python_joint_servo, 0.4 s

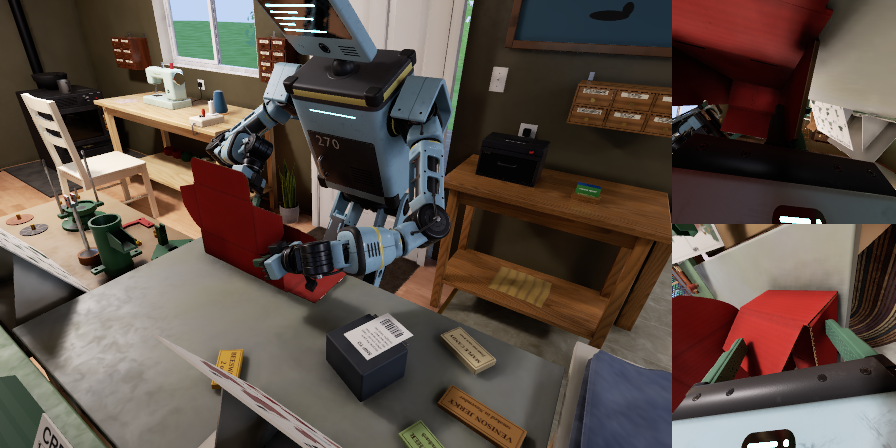R joints 60 45 -58 141 19 -86 -19, 437 -144 900, 68 20 -71, -73 4 -68, 110. L joints 68 28 -47 76 108 -64 108, 559 65 860, 1 -91 -42, 100 1 -2, 2. Torso joints 425. Base. Camera 1112 695 1424, -72 -51 -48, -58 81 2
right.servo_j([1.042, 0.793, -1.006, 2.461, 0.328, -1.495, -0.327])
right.gripper.move(0.110)
left.servo_j([1.184, 0.491, -0.814, 1.320, 1.877, -1.116, 1.888])
left.gripper.move(0.002)
torso.move(0.425)
base.move(0.000, 0.000, 0.000)

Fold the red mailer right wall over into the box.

right.servo_j([1.058, 0.838, -1.000, 2.442, 0.426, -1.379, -0.424])
left.servo_j([1.186, 0.486, -0.815, 1.308, 1.882, -1.126, 1.878])
left.gripper.move(0.000)
